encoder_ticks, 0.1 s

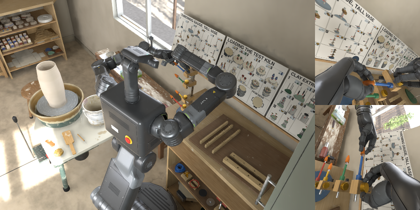R joints 113 14 -87 101 72 -78 31, 463 50 393, 35 -29 -89, 64 77 0, 21, tips 15 29 124, 24 66 125, 6 63 125, -9 41 56, -22 41 52. L joints 58 60 -46 95 128 -48 27, 498 178 364, -22 -93 -31, -97 23 0, 8, tips 15 -35 125, 24 -57 126, 6 -59 125, -10 -43 56, -22 -41 51. Torso joints 384. Base. Camera -619 -736 1315, 54 51 -67, 69 -72 0
3333,2212,1064,3192,2864,1156,2400,21,15,29,124,24,66,125,6,63,125,-9,41,56,-22,41,52,2708,2727,1523,3127,3505,1500,2351,8,15,-35,125,24,-57,126,6,-59,125,-10,-43,56,-22,-41,51,384,0,0,2048

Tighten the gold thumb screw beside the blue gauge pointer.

3269,2295,1122,3207,2956,1288,2083,24,15,28,124,24,67,125,6,65,125,-9,41,56,-22,41,52,2708,2727,1523,3127,3505,1500,2351,0,17,-48,121,22,-50,123,6,-55,123,-10,-43,55,-22,-42,51,384,0,0,2048
